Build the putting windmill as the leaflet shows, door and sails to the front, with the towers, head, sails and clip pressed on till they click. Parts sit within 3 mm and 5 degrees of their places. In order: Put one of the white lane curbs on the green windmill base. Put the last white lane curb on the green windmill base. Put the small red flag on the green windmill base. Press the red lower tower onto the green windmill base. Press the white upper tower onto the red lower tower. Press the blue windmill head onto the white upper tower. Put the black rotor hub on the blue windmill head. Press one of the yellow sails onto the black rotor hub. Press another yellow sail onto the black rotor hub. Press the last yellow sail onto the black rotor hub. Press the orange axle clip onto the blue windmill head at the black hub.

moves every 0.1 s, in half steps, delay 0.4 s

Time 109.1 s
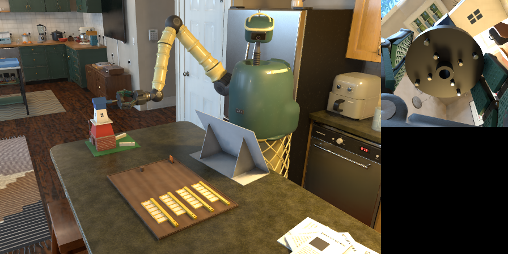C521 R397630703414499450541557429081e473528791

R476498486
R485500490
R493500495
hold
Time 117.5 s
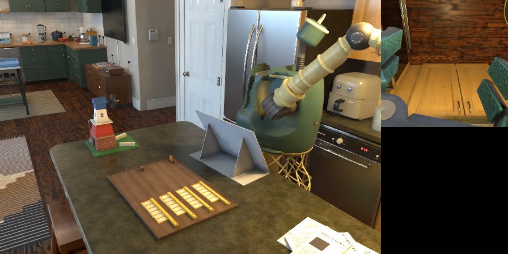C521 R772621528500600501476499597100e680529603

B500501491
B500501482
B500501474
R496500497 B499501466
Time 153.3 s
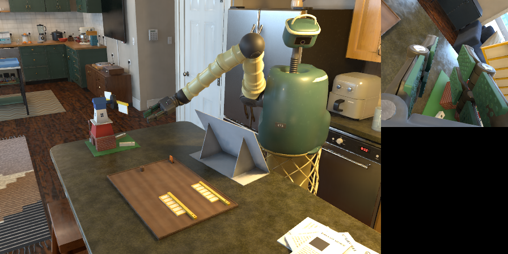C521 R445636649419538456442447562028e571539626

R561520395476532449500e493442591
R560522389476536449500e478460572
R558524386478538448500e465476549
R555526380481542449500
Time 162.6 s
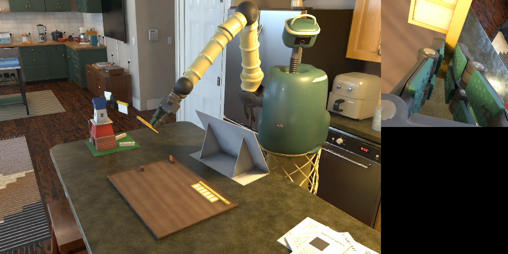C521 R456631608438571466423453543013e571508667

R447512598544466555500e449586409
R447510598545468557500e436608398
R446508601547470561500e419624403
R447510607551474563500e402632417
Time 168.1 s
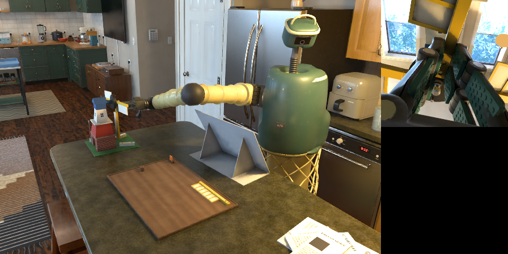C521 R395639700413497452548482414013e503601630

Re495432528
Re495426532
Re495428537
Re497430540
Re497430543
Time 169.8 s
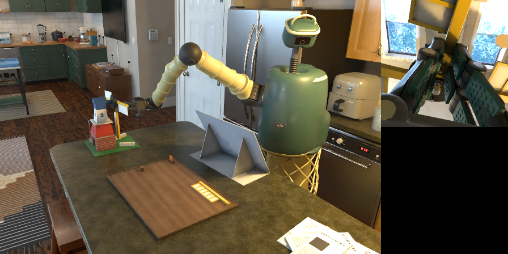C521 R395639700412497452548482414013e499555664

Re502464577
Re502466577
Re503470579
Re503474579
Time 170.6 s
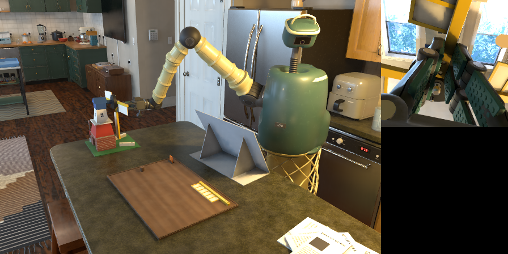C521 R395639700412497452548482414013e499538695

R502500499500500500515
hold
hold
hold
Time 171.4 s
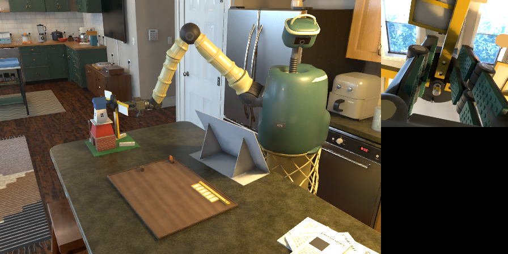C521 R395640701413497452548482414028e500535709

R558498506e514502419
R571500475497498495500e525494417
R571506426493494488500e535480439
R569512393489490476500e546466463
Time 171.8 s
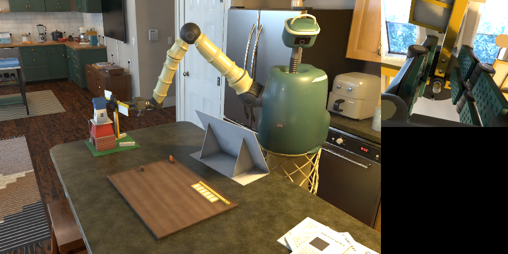C521 R397640701413497452548482414028e500535708

R565516379483486466500e550460483
R564518377481482458500e552458499
R564518377480478452500e551456513
R567516378483478448500e546458520
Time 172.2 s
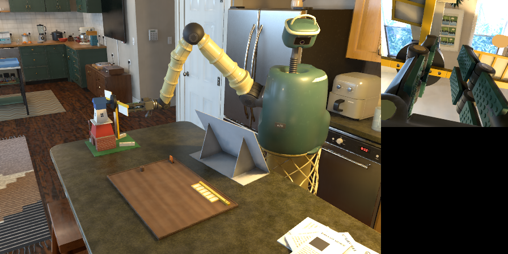C521 R410641695413500450549478416028e505533692

R568516380484478447500e540462526
R569516382489480447500e532470528
R568518384491484448500e524476530
R569518386495486450500e517482527
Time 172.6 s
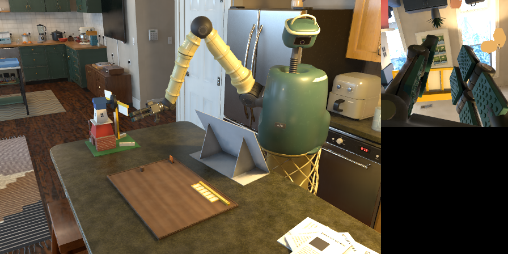C521 R424645670422517439548453426028e516525691

R572518387501488452500e513488523
R573518388503492452500e507490517
R575516388507496455500e501496513
R577520391511500457500
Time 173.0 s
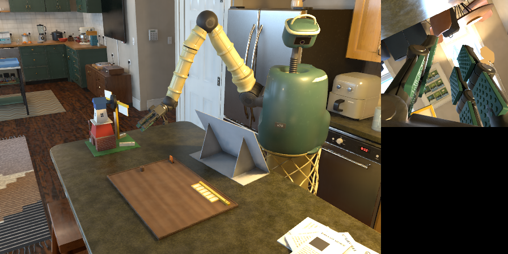C521 R440649642444538427531428438028e523518697

R578522393513502458500
R583522394517506461500
R587522397521512463500
R588520399524516464500
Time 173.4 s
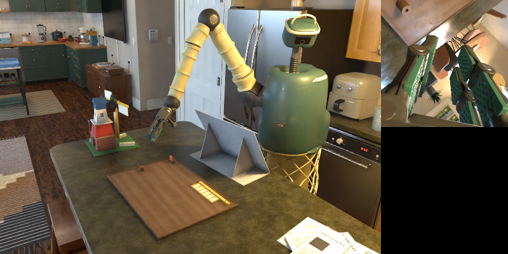C521 R453653621460554426511423437028e524517698

R585518402524520466500
R589518409528524468500
R603520409529528470500
R611518407530532472500e540516395
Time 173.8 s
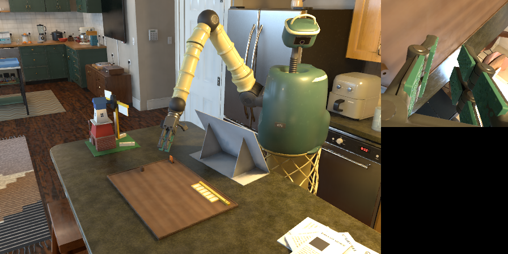C521 R471658598475572436486431428028e523518694

R608516410534536474500e547520387
R604516415535538476500e550528388
R600518421533540477500e554534388
R601518423530540479500e557538393
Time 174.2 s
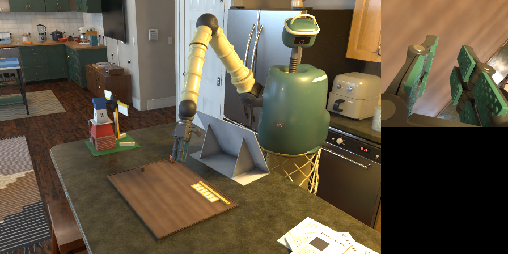C521 R490663578484588456458453422028e523522681

R605518421525536484500e560542398
R601516423519526489500e556542412
R588514428512516493500
R560518448505508497500
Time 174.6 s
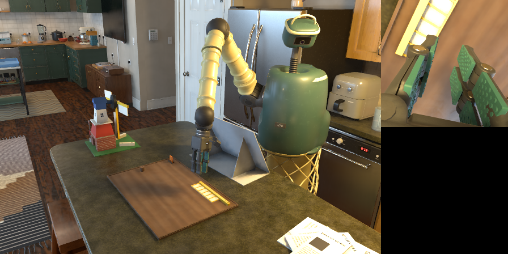C521 R512667560492598483431482430028e535528656

R532530475
R510526492
R500514500499500498500
hold
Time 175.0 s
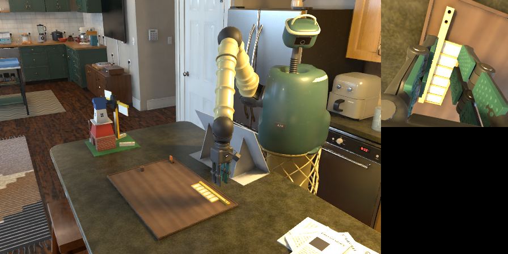C521 R534670544499600500417499444028e547536637

hold
R501502502500500500493
R498520501
R497542499
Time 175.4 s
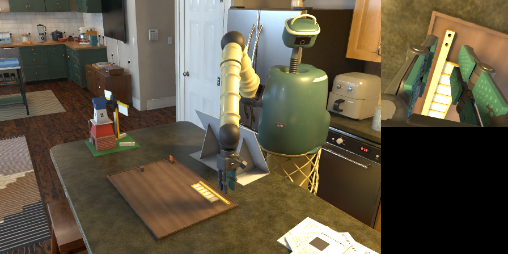C521 R538675540500600500416500446028e549540632

R495560496498498501500
R497566495
R498550497
R499532498
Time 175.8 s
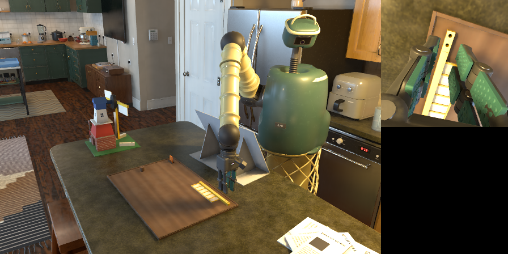C521 R538676540500600500416500446021e549541632

R500514500
hold
hold
R500500500500500500479
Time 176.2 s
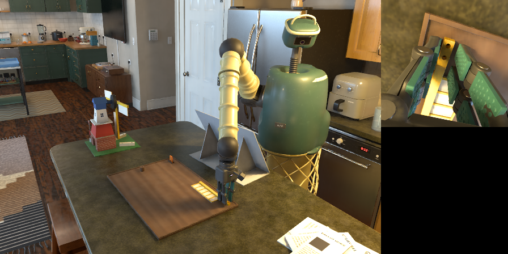C521 R537689539500600500417500445021e547548626

hold
hold
hold
R500496500
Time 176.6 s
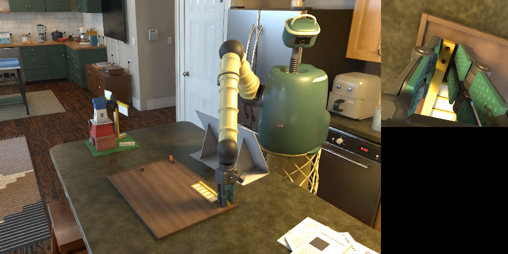C521 R537691539499600500417499445021e547549625

R502482499
R502468499
R500464500
R498468501
R498480501
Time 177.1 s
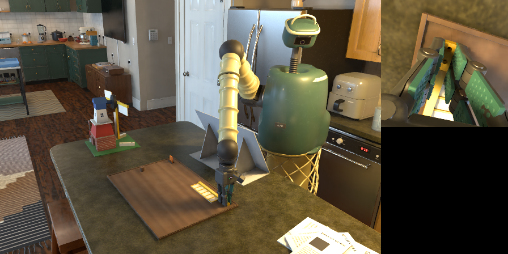C521 R537691539499600500417499445012e547549625

hold
hold
R501478502
R500452504
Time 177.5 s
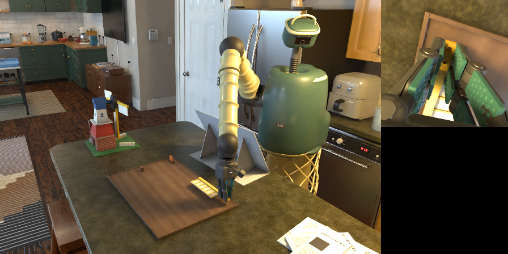C521 R537683539499600499417499445012e548545629

R492420514499500503500
R482400529499498503500
R464398550496492505500
R445412574491486509500
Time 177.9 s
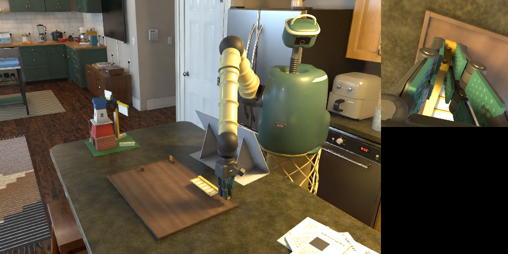C521 R537682539500600500417500445012e548544629

R432432588487478514500
R429444594483472519500
R425458599481468524500
R421466601481468527500
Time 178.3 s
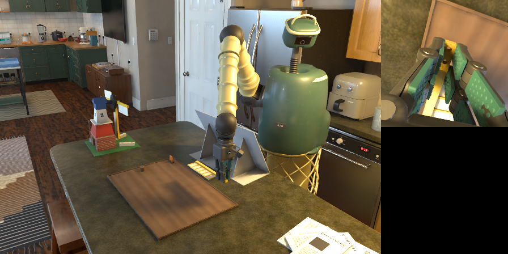C521 R533663545497600497418496443012e548532642

R421474601481468527500
R422480598482470529500
R422482598483472532500
R422482598484474534500
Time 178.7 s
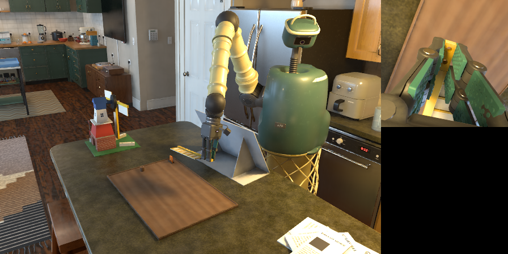C521 R517650565486598483432478430012e545517666

R423482600484476534500
R420482599487478535500
R420480599488482536500
R420476599489484538500e593502421
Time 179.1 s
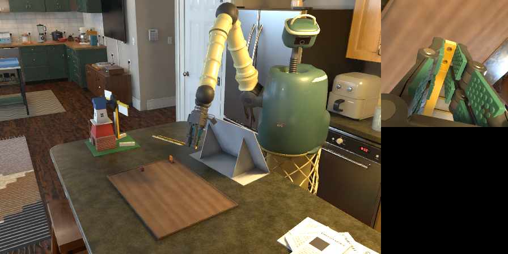C521 R500646587473589464457455422012e548508685

R420472604493488541500e566514417
R417474610496490541500
R421480613496492541500
R427484607497494543500
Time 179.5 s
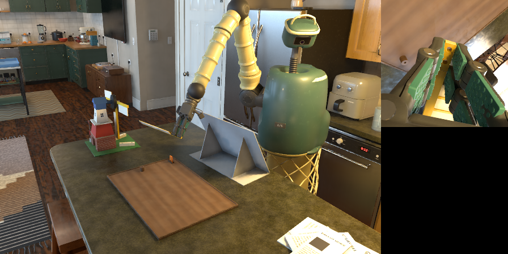C521 R483642608460576449483439422012e564503685

R423482605499496544500e454534450
R418480603502498545500e431532467
R414480605505500545500e418534477
R414480605506504547500e412538482
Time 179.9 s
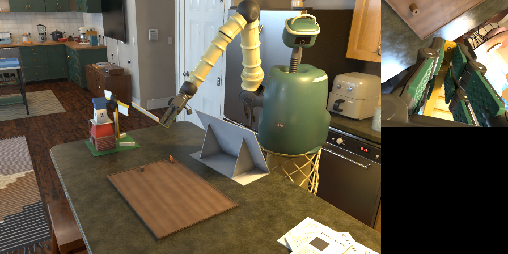C521 R465636635444557440512434426012e569508669

R418480603507506546500
R418478603508506548500
R414482600510508547500e396552498
R412486597512510546500e395556505
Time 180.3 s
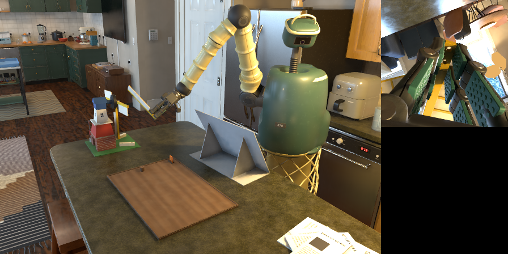C521 R450632654432540439532442425012e557512665

R415484598514510545500e400556514
R421480601512510542500e404552526
R422478607509508532500e412544540
R423480605506508524500e422538548
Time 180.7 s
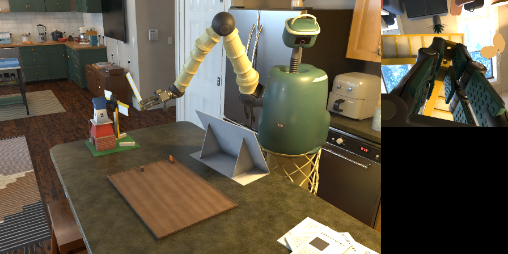C521 R430628679419516444547463420012e532524665

R421486567505506513500e442530539
R422490525501504506500
R442492495
R469498485501502502500
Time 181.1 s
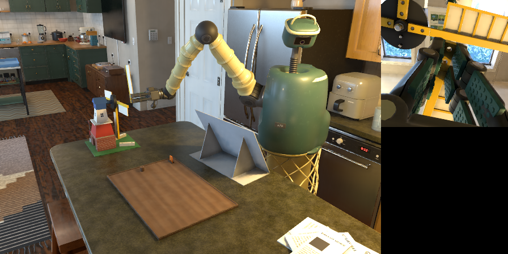C521 R413623701414499449550482415012e514533673

R485500485
R490500490
hold
hold
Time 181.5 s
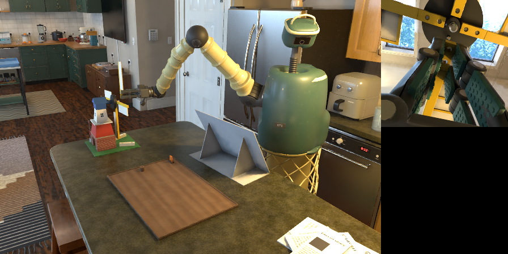C521 R400622707413495451550486414012e509537676

hold
hold
hold
R495500496
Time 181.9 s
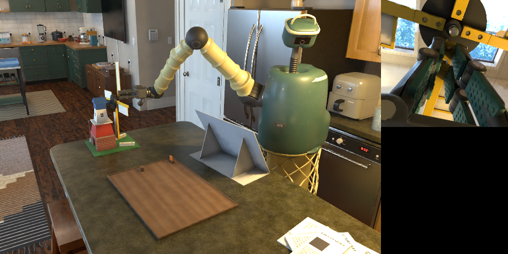C521 R397622705413495451549486414012e508538674

R492500493
R492498493
R495498496
R498498497
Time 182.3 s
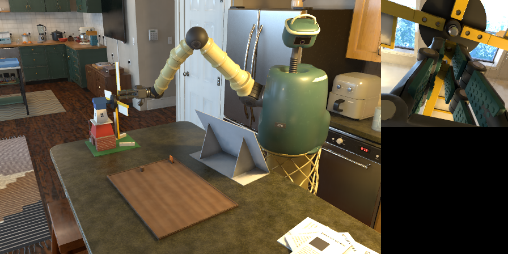C521 R397622705413495451549486414012e508538674

hold
hold
hold
R497500499
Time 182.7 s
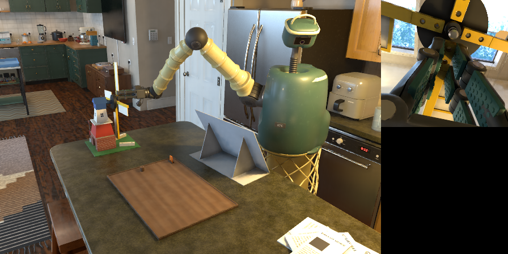C521 R396622703413495451549486414012e508539674

R492500498
R491500496
R494498497e498498505
hold
hold
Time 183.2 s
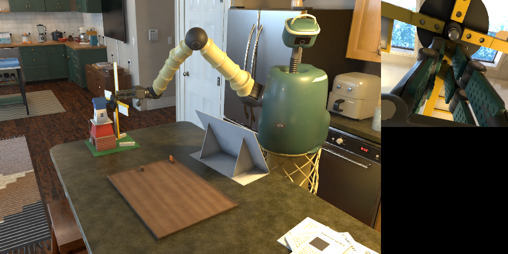C521 R395622703413495451549486414012e507539674

hold
hold
hold
hold
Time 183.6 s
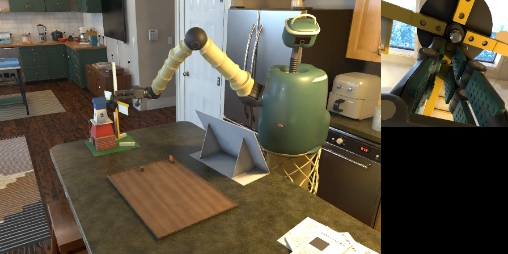C521 R393622703413495451549486414012e507539674

R499498498497500499500
R496498497496500497500
R494498497
R493498495
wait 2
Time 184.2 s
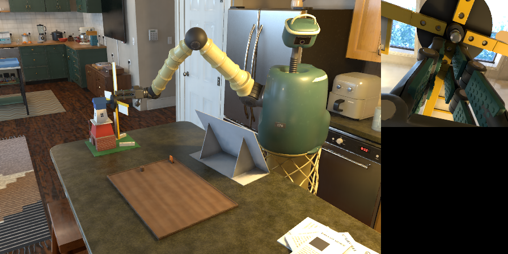C521 R393622703413495451549485414012e507539675

R502500499
R505500502
R506498503
R505498502
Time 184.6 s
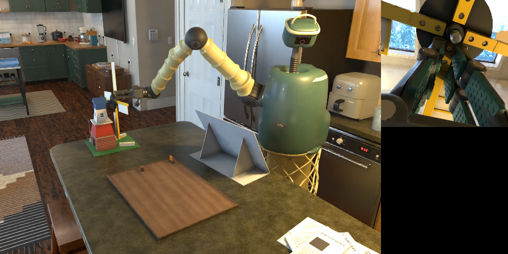C521 R393622702413496451549484414012e507539675

hold
hold
R502498495514500508500
R500498488529502516500
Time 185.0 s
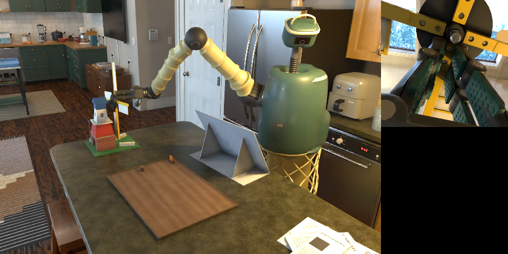C521 R393622703413495451549484414012e507539675

R502500483539502522500e503538436
R504500482546504525500e504546429
R505502484551502529500e504556420
R506504483553502530500e504566417
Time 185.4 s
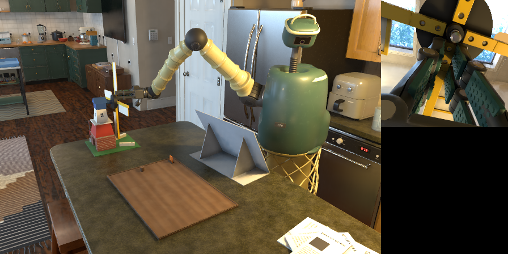C521 R393622702413495451549492413012e507540673

R506508483551504531500e505570422
R506508483548504528500e504576425
R504508486541502525500e502600417
R503506489534502520500e502618417
